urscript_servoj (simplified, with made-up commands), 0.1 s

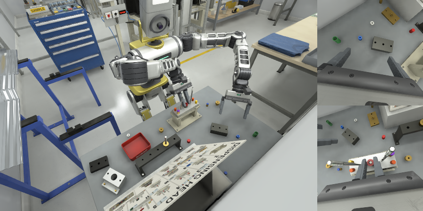R joints 117 11 -105 134 -107 84 126, 335 -16 136, 58 -1 -82, -1 -100 0, 20. L joints 94 55 -102 105 -87 46 -5, 509 158 84, 35 -46 -82, -80 -60 0, 109. Torso joints 337. Base. Camera 722 -428 714, -58 36 -73, 57 82 -5
right: servoj([2.0489, 0.1895, -1.8308, 2.3386, -1.8618, 1.4676, 2.1920])
right: rq_move(209)
left: servoj([1.6462, 0.9627, -1.7864, 1.8243, -1.5145, 0.8005, -0.0919])
left: rq_move(3)
set_torso([0.337])
set_base([0.000, 0.000, 0.0000])

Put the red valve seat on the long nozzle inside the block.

right: rq_move(179)
